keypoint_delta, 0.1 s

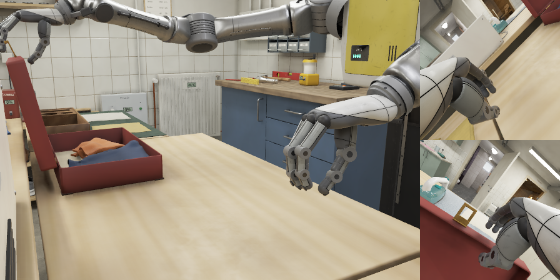R -486 6 997, -40 89 -21, -80 -45 -40, 51, tips 13 17 134, 25 84 136, 6 84 136, -11 85 131. L 147 188 528, -31 94 -15, 93 33 18, 26, tips 15 -30 134, 25 -72 135, 6 -72 135, -11 -72 132. Base. Camera 311, 0 23 97, 100 1 0

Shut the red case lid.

R495516498495498498502502502t500500500i500500500m500500500r500500500 L500500500500500500500500500t500501500i500499500m500500500 B500500500
